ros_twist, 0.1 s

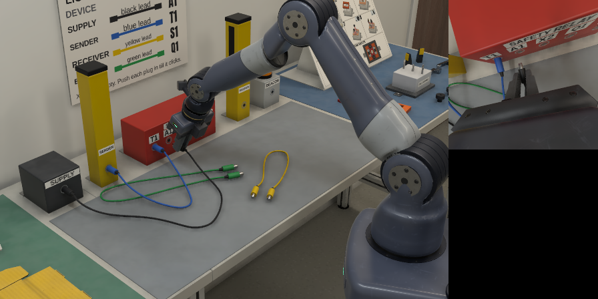R 636 -247 854, 39 -22 -89, -49 -87 0, 14. Base. Camera 147 1142 1660, 23 -84 -49, -97 -25 -1

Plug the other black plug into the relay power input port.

twist: {linear: {x: 0.009, y: -0.018, z: 0.008}, angular: {x: 0.00, y: 0.00, z: 0.00}}
gripper: {position: 0.000}
cmd_vel: {linear: {x: 0.000, y: 0.000}, angular: {z: 0.00}}
